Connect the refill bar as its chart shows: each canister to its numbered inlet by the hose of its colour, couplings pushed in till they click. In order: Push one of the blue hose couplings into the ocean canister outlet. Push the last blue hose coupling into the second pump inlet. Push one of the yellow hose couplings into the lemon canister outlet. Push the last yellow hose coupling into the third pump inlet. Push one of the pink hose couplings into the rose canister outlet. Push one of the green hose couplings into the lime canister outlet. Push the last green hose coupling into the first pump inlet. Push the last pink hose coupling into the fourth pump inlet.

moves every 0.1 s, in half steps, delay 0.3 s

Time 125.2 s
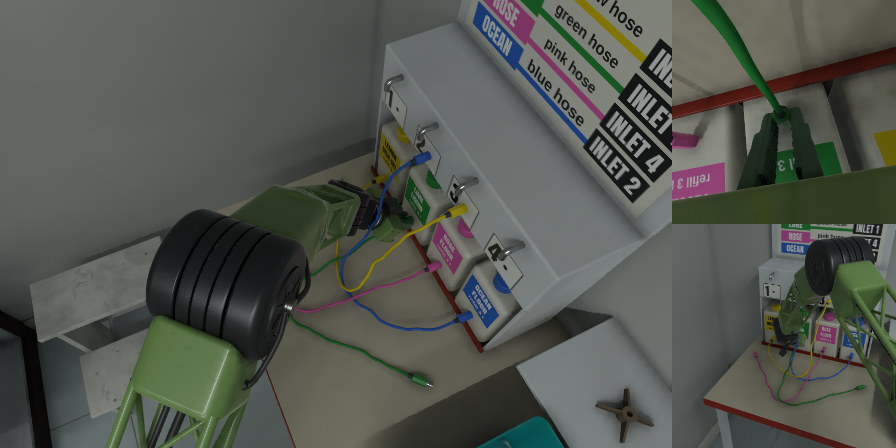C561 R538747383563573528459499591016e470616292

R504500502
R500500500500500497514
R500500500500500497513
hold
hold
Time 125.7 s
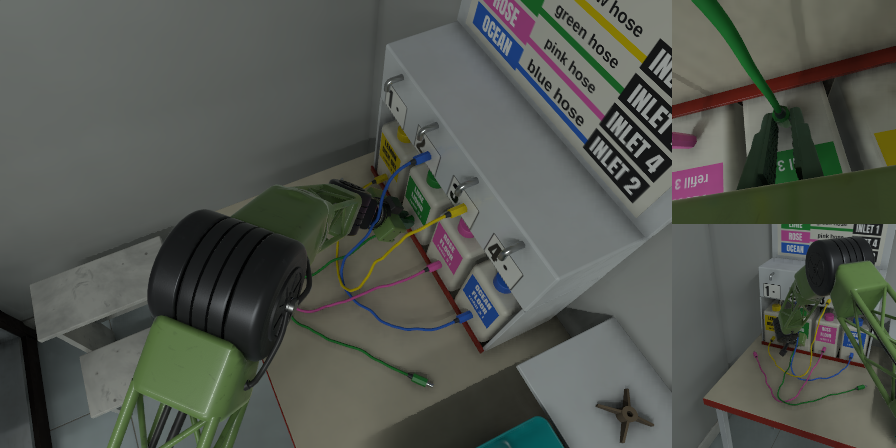C561 R538747383563572529459499591016e470616292

R496498498
R481484492
R464468488500502500503
R445464496500506500500
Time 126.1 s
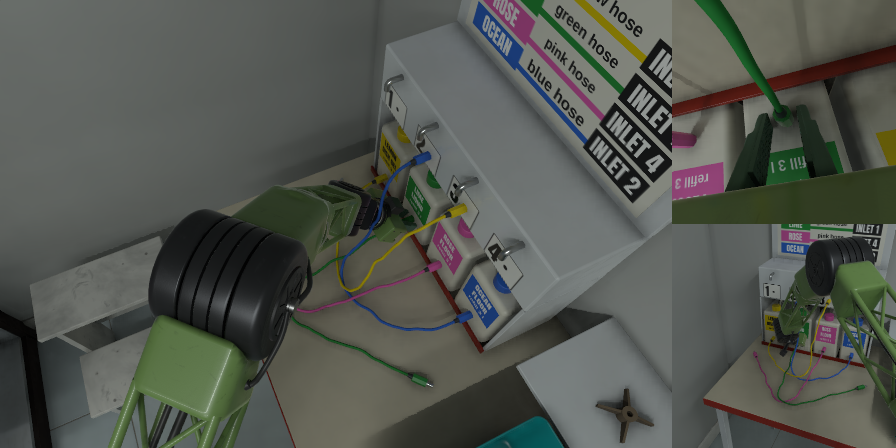C561 R539747383564572529459500591029e470616292

R433474506500512500500
R416484517498518501500
R404484519500524500500
R396486505500526500500
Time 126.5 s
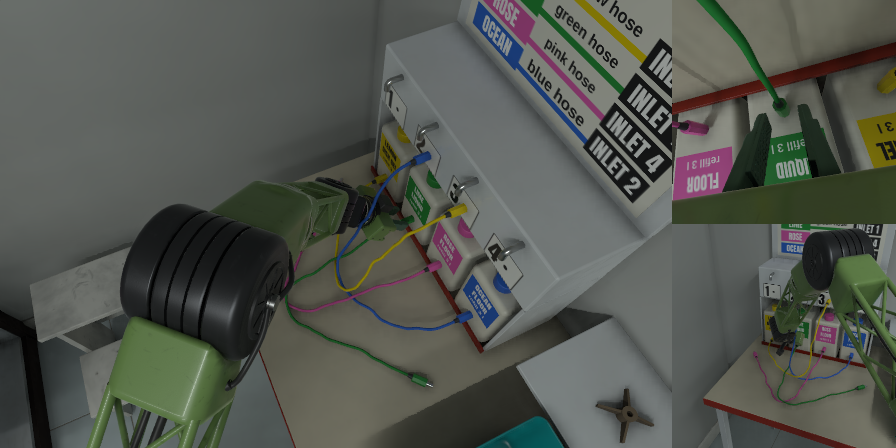C561 R529741382564572527462500593032e461610292

R395490488500526500500
R398490467500524500500
R404496452500524500500
R409496440498526501500
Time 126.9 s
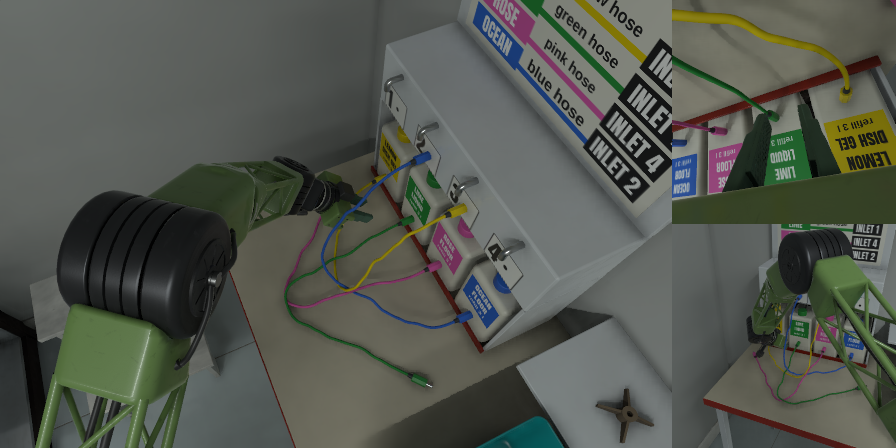C561 R508738384568572515479499598032e445609296

R416498429498526501500
R439496413499528498500
R471496395499530498500
R505500390498530501500
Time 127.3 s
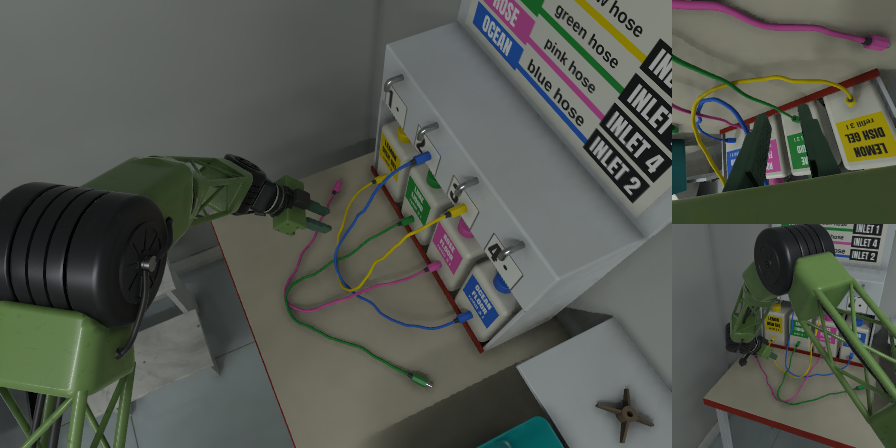C561 R488737373569572503497499600032e432603295

R531500389498528501500
R544502392498526501500
R545502394498524501500
R545498394498524501500
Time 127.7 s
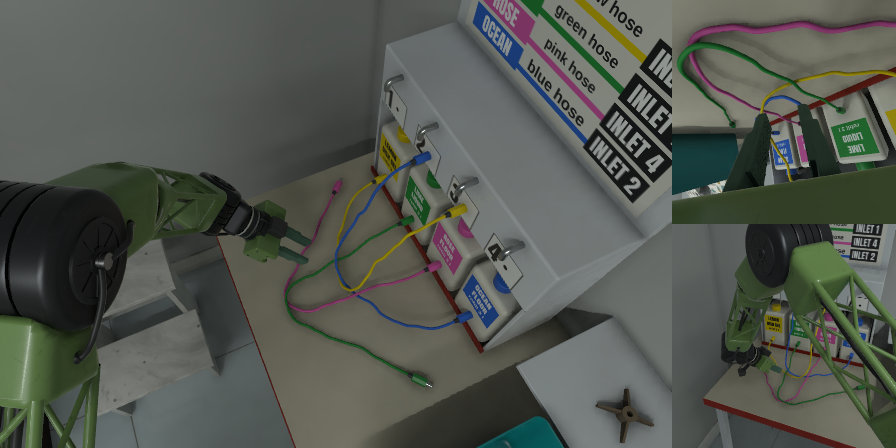C561 R483736351569572489518499598032e432596290

R545500394500524500500
R550504397500526500500
R558508404498524501500
R570520425498516501500
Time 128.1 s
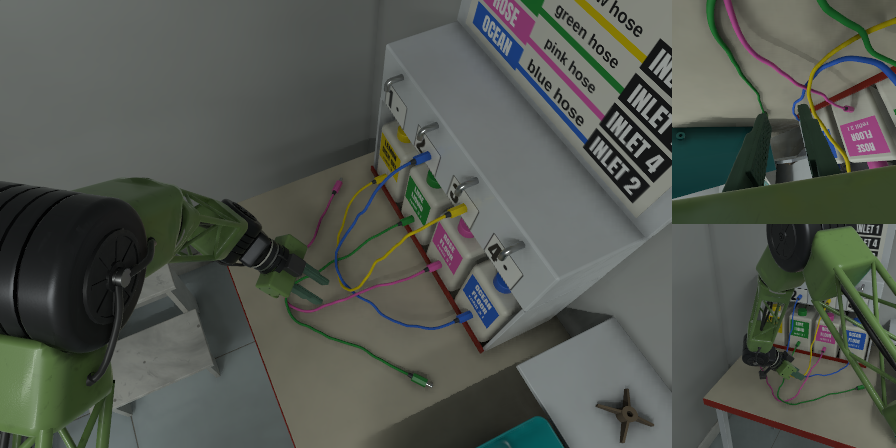C561 R492736328565572476535499594032e441590285

R581530447
R573530469
R554522481
R528510493
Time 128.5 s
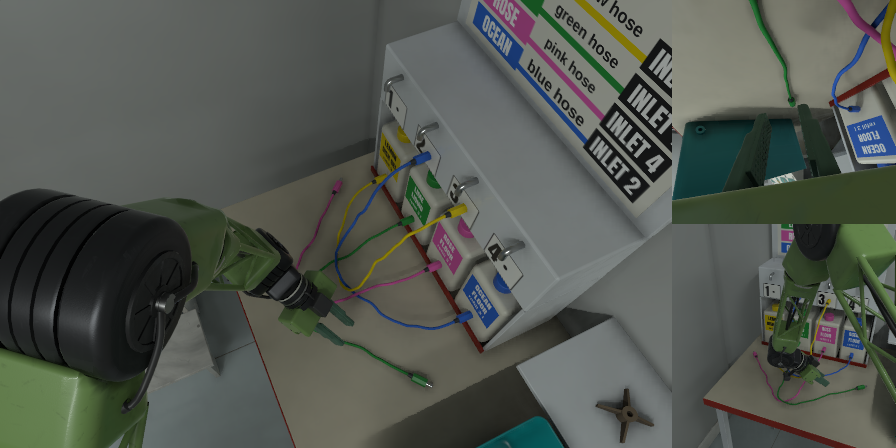C561 R506739310561572468547499588032e454590281

hold
R500500500
hold
R503502497
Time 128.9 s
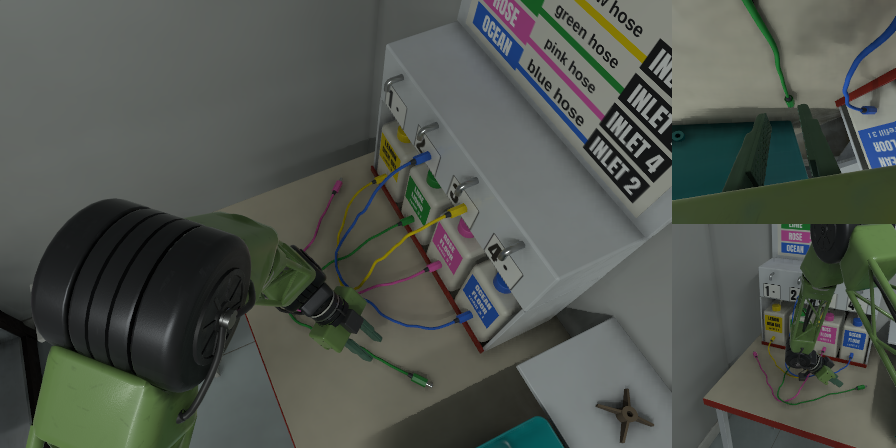C561 R515743306561572467548500588032e460592281

R520508489
R539516481
R553522473500498500500
R556524470
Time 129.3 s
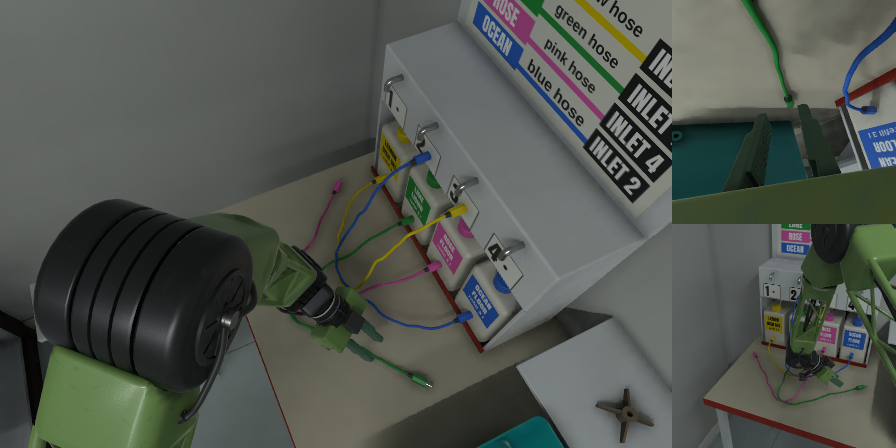C561 R516744306561572467548499588032e462593281

R558526470
R558526473
R552526475501498502500
R545526479
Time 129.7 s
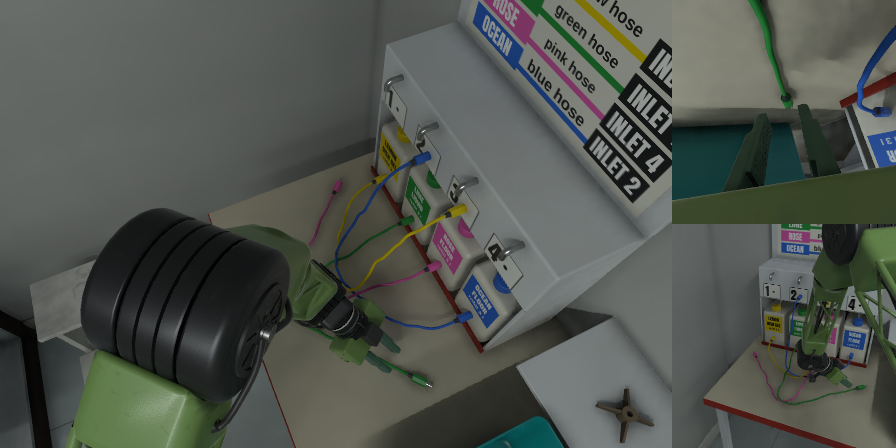C561 R527748300561572468547500588032e472596279

R533530483
R518532493
R506522498
R502510499
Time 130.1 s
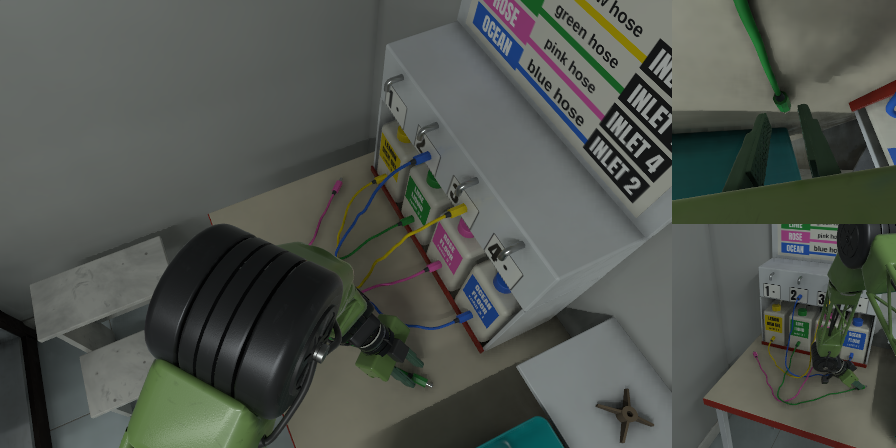C561 R538754295561573469546500589032e481601278

hold
hold
R500500500500500500468
R500502500
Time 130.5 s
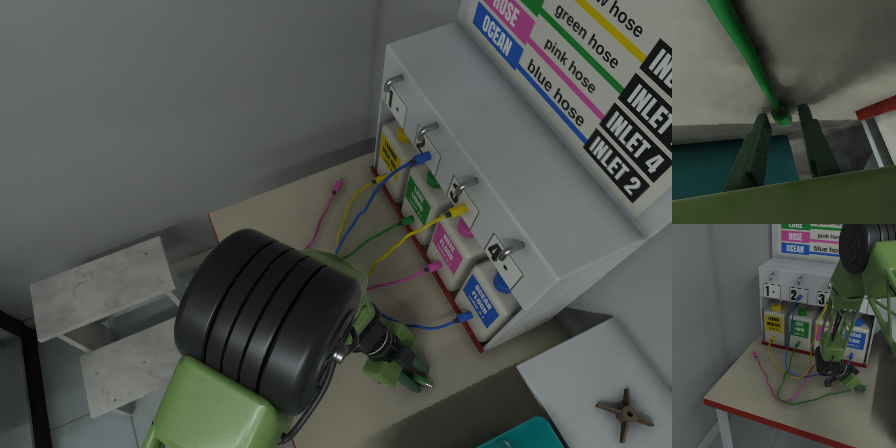C561 R540758294561573469546499589032e482603279

hold
hold
hold
hold
hold
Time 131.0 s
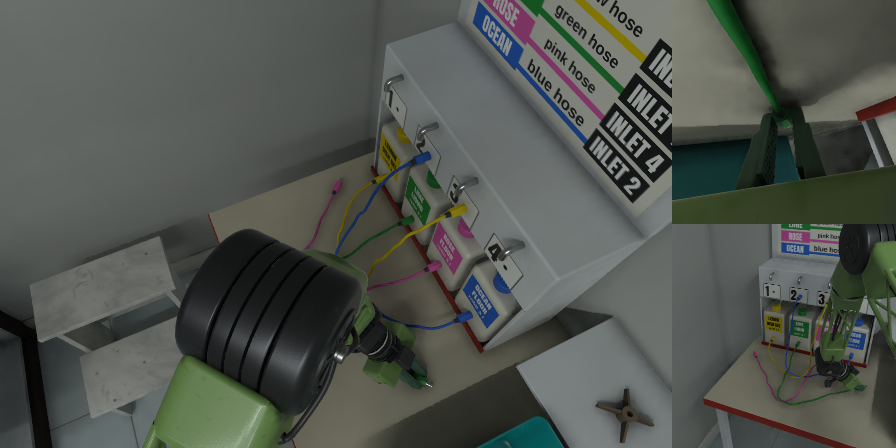C561 R540759294561573469546500589017e483604279

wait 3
R493474504
R484444508500498500500
R471422518500490500500
R461416532500484500500
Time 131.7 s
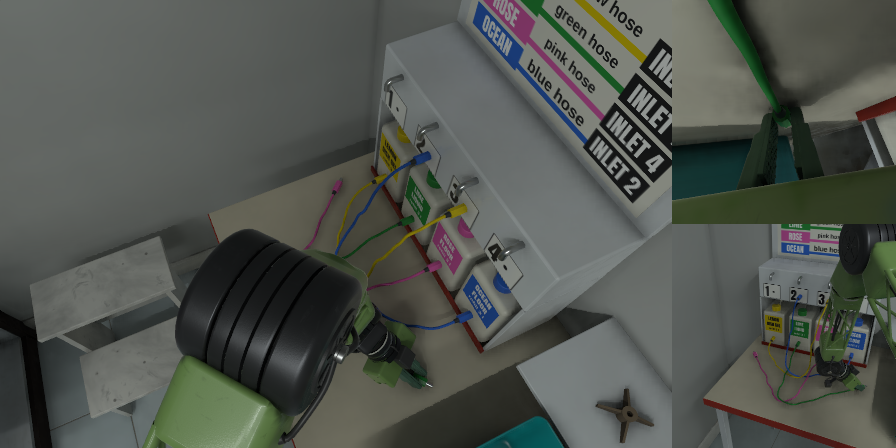C561 R539757294561572469546500589017e482602279

R450412540500480500500
R446414547500480500500
R443422560500478500500
R441428567499478498500
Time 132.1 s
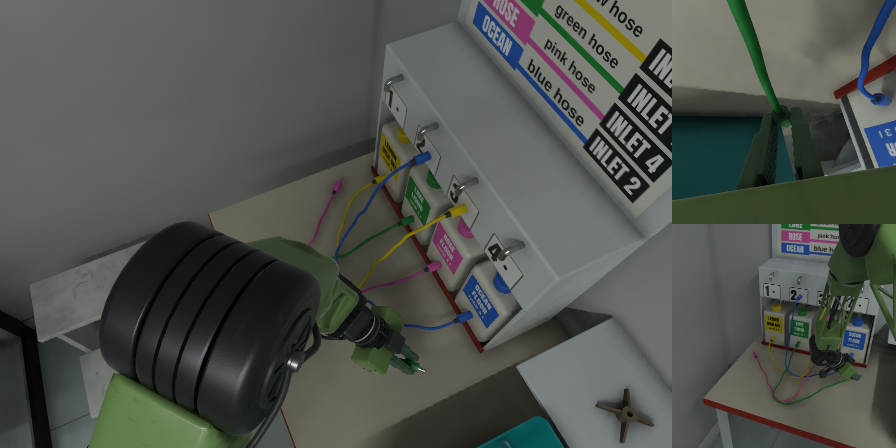C561 R531739300564573476536499593017e470587273

R439430571499480498500
R437434572500480500500
R437434572500478500500
R439434573500478500500
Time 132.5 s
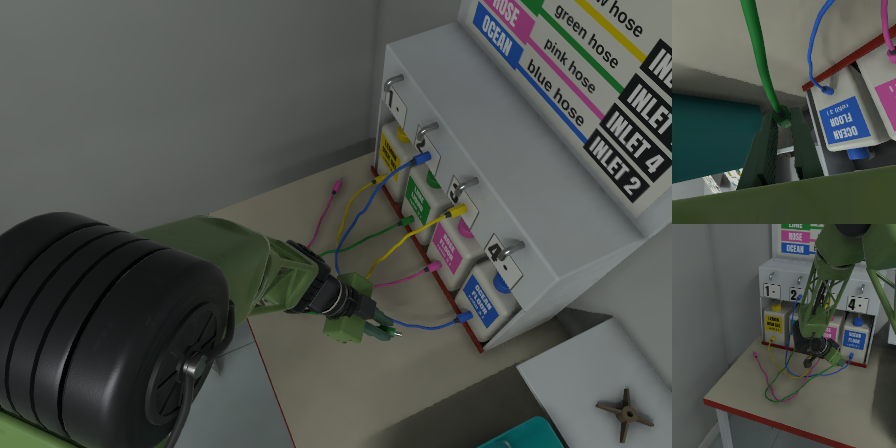C561 R518722314568572486521500598017e456576269

R441436577500478500500
R446438583500478500500
R459442593500478500500
R473448602502476499500
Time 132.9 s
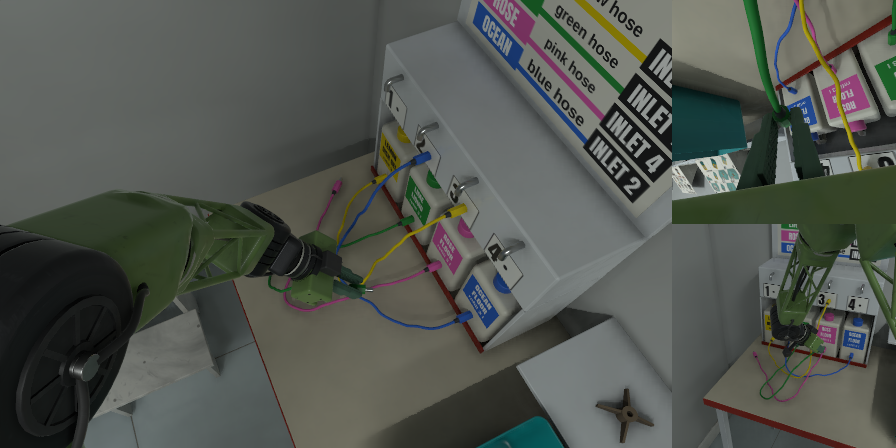C561 R505708330569572497505500600017e443569266

R488460608503476500500
R496464612501478502500
R504468616500478500500
R505468617502476499500
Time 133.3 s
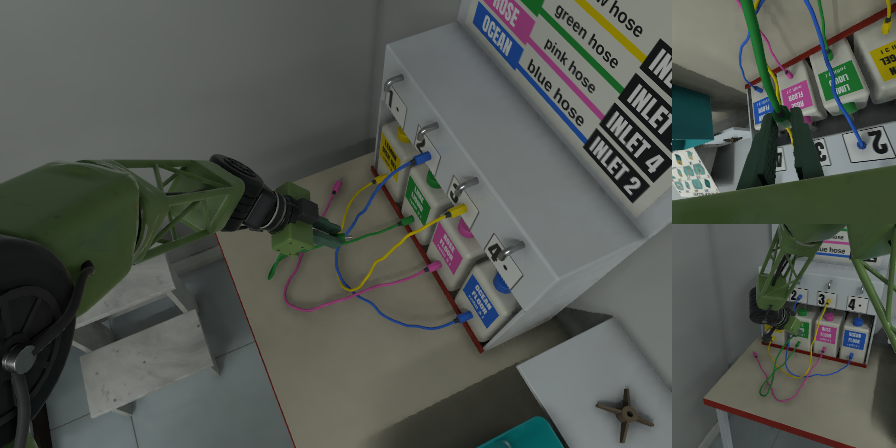C561 R498697352569572509488500599017e438569267

R504468616502476499500
R506468614502478499500
R518476614502480499500
R533488610503482500500
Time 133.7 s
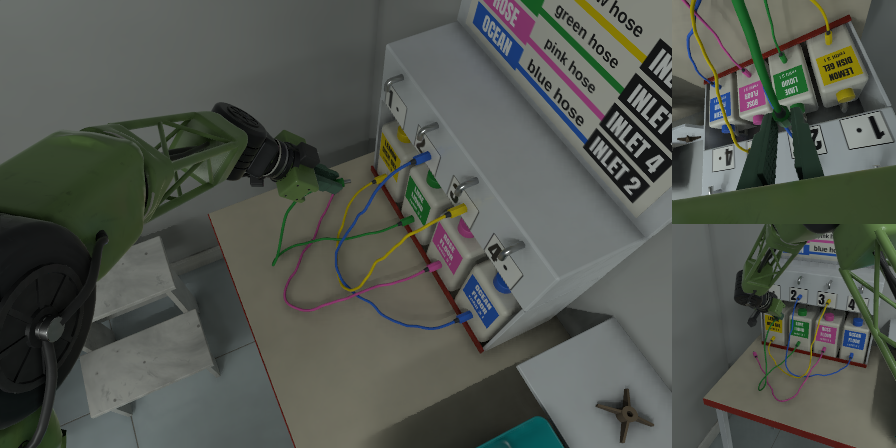C561 R498689377566572519472500596017e438575273

R554504595503488500500
R570516577
R565522558
R550520539
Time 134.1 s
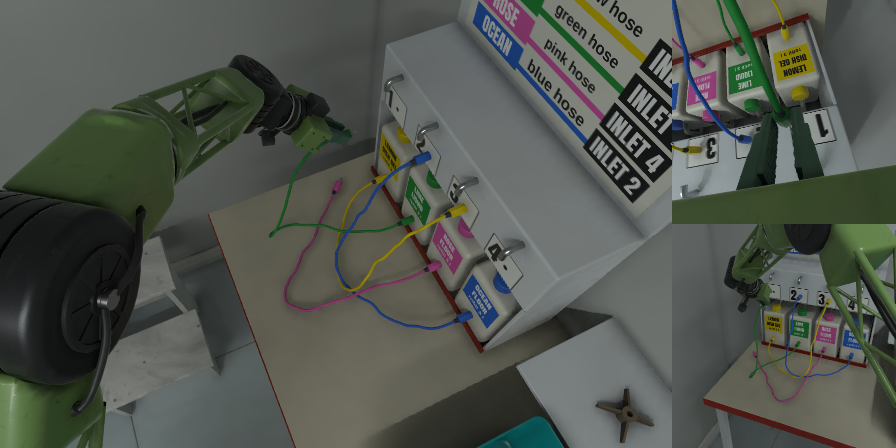C561 R505686400564572527461500592017e442587282

R528510518
hold
R501502502
hold
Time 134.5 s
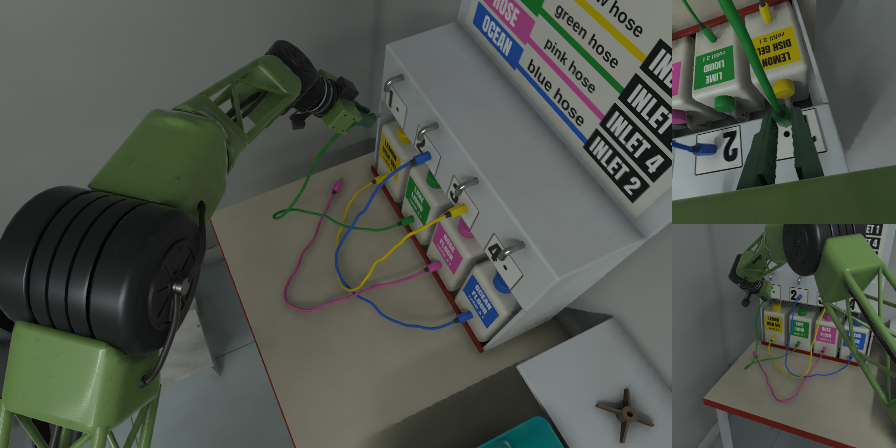C561 R515690409564572528460500592017e449598288

hold
hold
hold
R502498499
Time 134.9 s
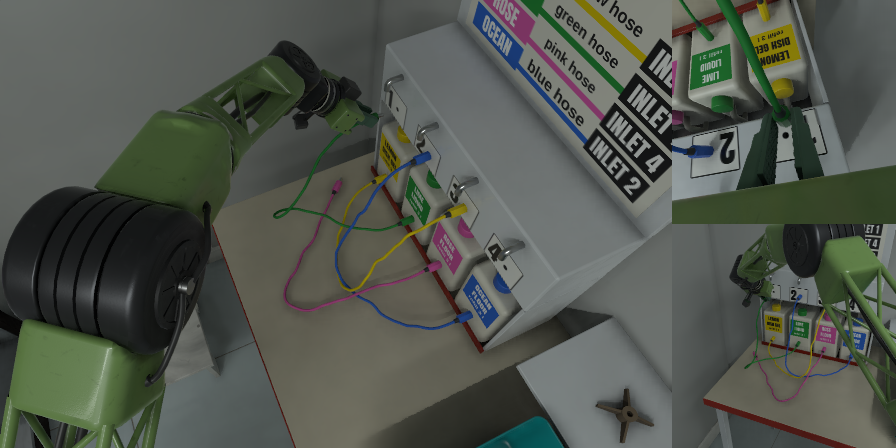C561 R515690409564572528460499592017e449598289

R512494498
R521488501
R524490501498500501500
R518492500
R514494501
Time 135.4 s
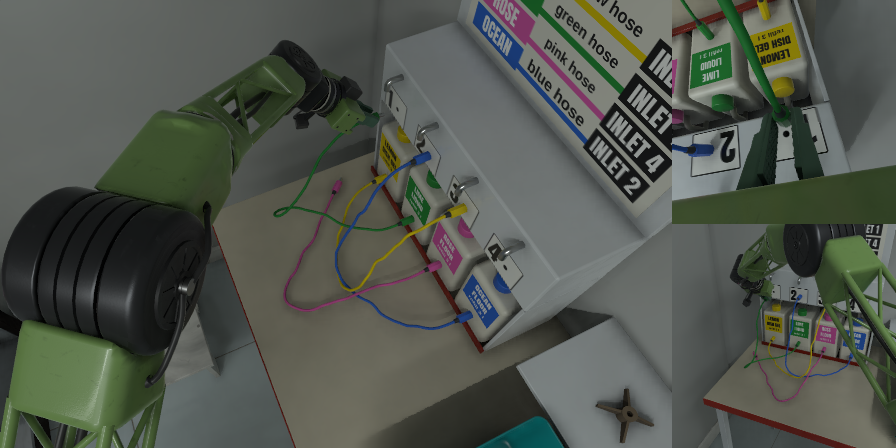C561 R517689409564572528460499592017e450598288

R510496502
R506500501
R503500500
hold
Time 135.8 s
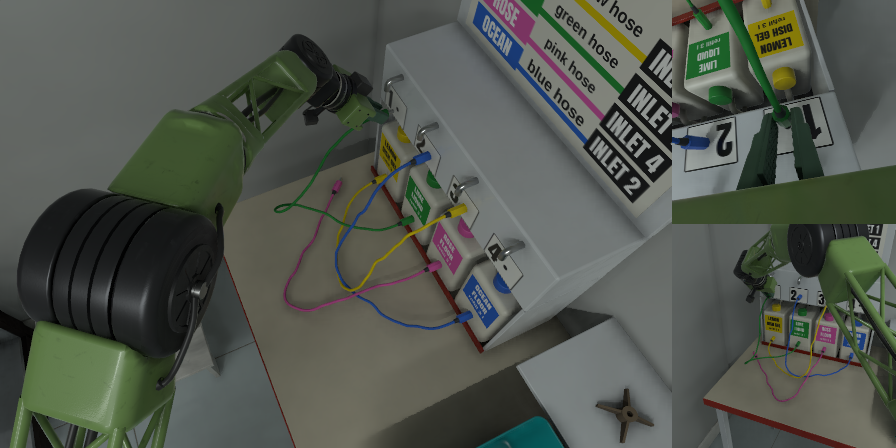C561 R521687409563572528460500592017e452599288

hold
hold
R502500499
R506500501
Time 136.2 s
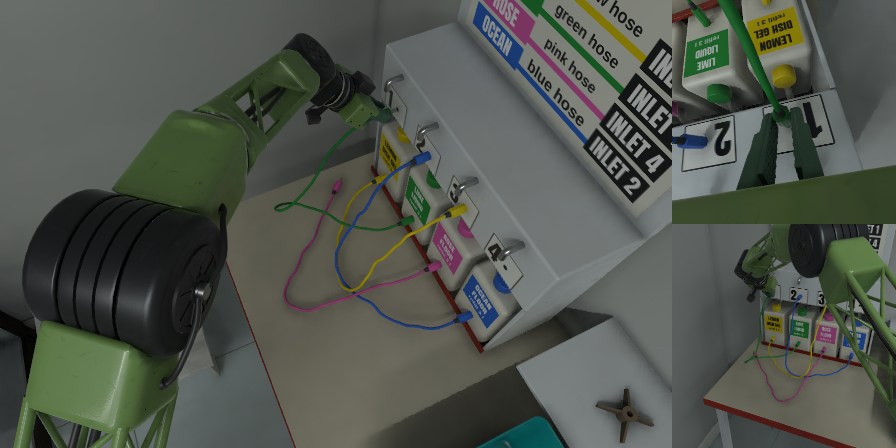C561 R521687410563572528460500592017e452599288

R510500502
R511500504
R511500504
R515502506
R515502506
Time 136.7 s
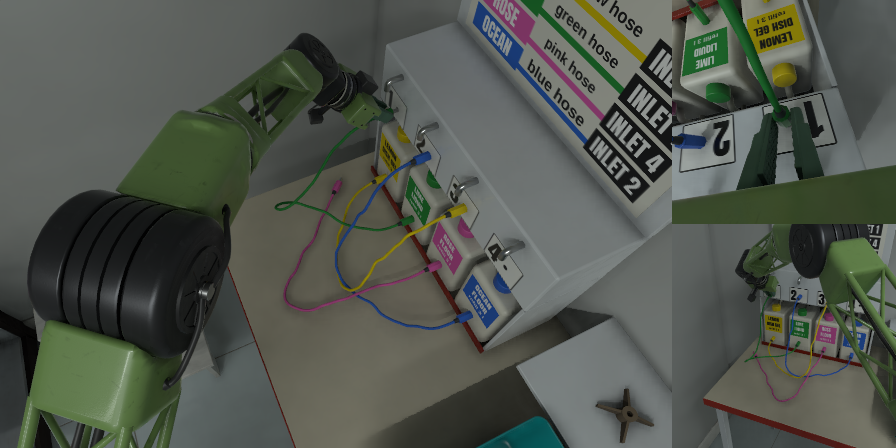C561 R523687410563572528460500592017e453600289

R515502506
R515502506
R518502506
R515502506
